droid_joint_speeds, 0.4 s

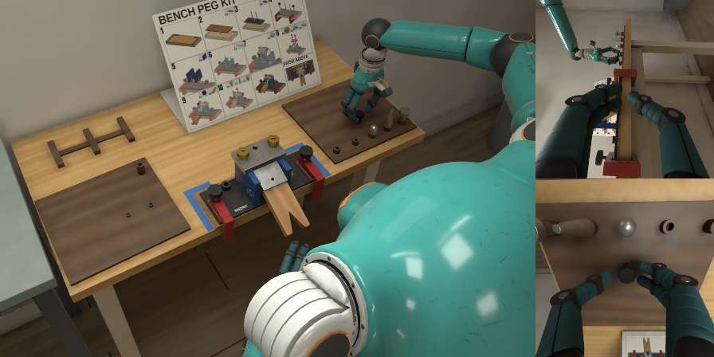R joints 75 64 -67 77 85 -79 -62, 546 -343 43, 0 -1 -100, -2 100 -1, 35, tips 0 -27 145, 12 25 146, -12 25 147. L joints -6 28 -37 108 -28 20 34, 299 18 -9, 61 -79 2, 3 0 -100, 6, tips 0 12 145, 12 -11 147, -12 -11 147. Torso joints 460. Base. Camera -166 425 934, 54 -37 -75, -53 -85 3

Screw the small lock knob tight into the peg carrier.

[-0.01, -0.01, 0.00, -0.01, 0.00, 0.01, -0.01, 0.77, 0.000, 0.009, 0.000, 0.000, -0.012, 0.000, 0.000, -0.012, 0.000, 0.00, 0.00, 0.00, 0.00, 0.00, 0.00, 0.00, 0.95, 0.000, 0.000, 0.000, 0.000, 0.000, 0.000, 0.000, 0.000, 0.000, 0.000, 0.000, 0.000, 0.000]
